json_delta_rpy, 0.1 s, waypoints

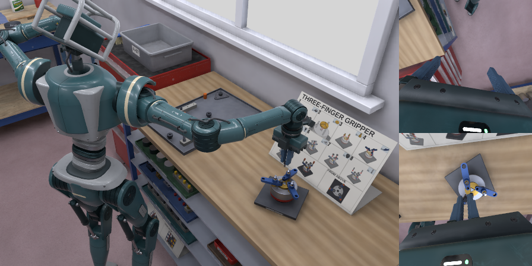R 123 -741 171, 0 0 -100, -44 -90 0, 11. L 331 248 287, 0 0 -100, -42 91 0, 110. Base. Camera -896 -809 1023, 75 29 -60, 36 -93 -1

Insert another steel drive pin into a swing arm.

{"right": {"position": {"x": -2.0, "y": -4.3, "z": -35.4}, "rotation": {"roll": -0.2, "pitch": 0.3, "yaw": -0.8}, "grip": 0.00}, "left": {"position": {"x": -0.1, "y": 0.2, "z": -1.1}, "rotation": {"roll": 0.0, "pitch": 0.1, "yaw": 0.0}}, "base": {"forward": 0.3, "left": 0.2, "turn_left": 0.0}}
